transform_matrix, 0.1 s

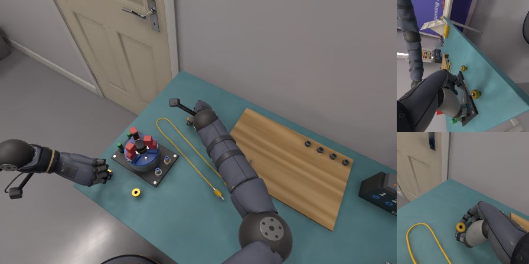R 733 -144 24, 6 39 -92, 99 -15 0, 10, tips 15 29 124, 16 64 125, 7 44 73, -10 40 65, -21 39 59. L 463 65 56, 54 -18 -82, 32 95 0, 21, tips 15 -22 124, 15 -72 125, 6 -43 74, -10 -40 66, -21 -39 60. Camera 283 -260 703, 51 10 -86, 23 -97 2
right matrix: 0.139 0.989 0.057 0.733 0.910 -0.150 0.386 -0.144 0.390 -0.002 -0.921 0.024; gripper: 0.010; thumb: 0.015 0.029 0.124; index: 0.016 0.064 0.125; middle: 0.007 0.044 0.073; ring: -0.010 0.040 0.065; little: -0.021 0.039 0.059
left matrix: -0.776 0.322 0.543 0.463 0.265 0.947 -0.182 0.065 -0.573 0.003 -0.820 0.056; gripper: 0.021; thumb: 0.015 -0.022 0.124; index: 0.015 -0.072 0.125; middle: 0.006 -0.043 0.074; ring: -0.010 -0.040 0.066; little: -0.021 -0.039 0.060

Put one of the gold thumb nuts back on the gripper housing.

right matrix: 0.139 0.989 0.058 0.732 0.910 -0.150 0.386 -0.143 0.390 -0.001 -0.921 0.041; gripper: 0.000; thumb: 0.016 0.043 0.120; index: 0.017 0.050 0.121; middle: 0.007 0.043 0.071; ring: -0.010 0.040 0.063; little: -0.020 0.039 0.056
left thumb: 0.015 -0.021 0.125
